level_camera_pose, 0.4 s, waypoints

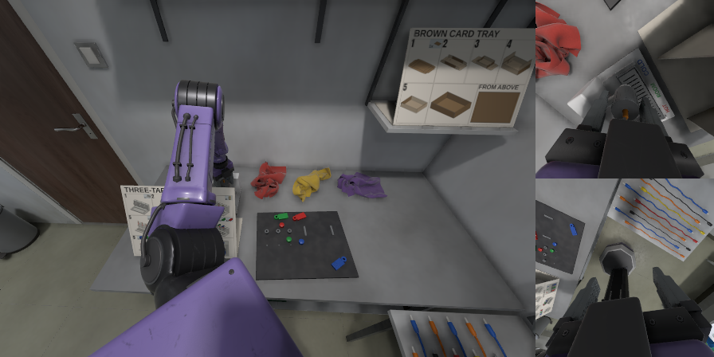R 371 290 -5, 0 100 0, 60 0 -80, 94. L -196 645 599, 0 100 0, -72 0 -69, 55. Base. Head 53 45. Camera 783, 0 71 70, 100 0 0
R593573249500600500560500420094 L451661400500600500428500431055 B500500500 E500500

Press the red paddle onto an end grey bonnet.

L451656400500600500427500431055
